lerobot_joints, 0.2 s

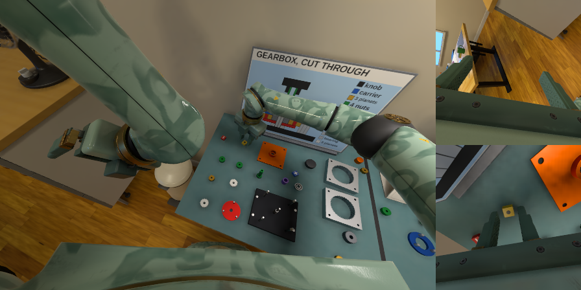R joints 78 19 -87 76 -138 97 74, 539 -91 799, 0 1 -100, -72 -69 -1, 31. L joints 152 -1 -134 138 156 -105 139, 291 242 1047, 3 85 -53, 20 -52 -83, 110. Torso joints 289. Base. Camera 157 3 1312, 56 3 -83, 5 -100 0
{"right_j1.pos": 78.2, "right_j2.pos": 19.4, "right_j3.pos": -86.8, "right_j4.pos": 76.0, "right_j5.pos": -137.6, "right_j6.pos": 97.0, "right_j7.pos": 74.3, "right_grip.pos": 28, "left_j1.pos": 152.0, "left_j2.pos": -0.6, "left_j3.pos": -134.2, "left_j4.pos": 137.8, "left_j5.pos": 156.3, "left_j6.pos": -104.9, "left_j7.pos": 139.4, "left_grip.pos": 100, "t1.pos": 288.8, "forward.pos": 0.0, "left.pos": 0.0, "turn_left.pos": 0.0}

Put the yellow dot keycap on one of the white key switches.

{"right_j1.pos": 76.9, "right_j2.pos": 19.0, "right_j3.pos": -86.9, "right_j4.pos": 74.8, "right_j5.pos": -138.1, "right_j6.pos": 95.5, "right_j7.pos": 74.4, "right_grip.pos": 28, "left_j1.pos": 152.0, "left_j2.pos": -0.6, "left_j3.pos": -134.2, "left_j4.pos": 137.8, "left_j5.pos": 156.3, "left_j6.pos": -104.9, "left_j7.pos": 139.4, "left_grip.pos": 100, "t1.pos": 288.8, "forward.pos": 0.0, "left.pos": 0.0, "turn_left.pos": 0.0}
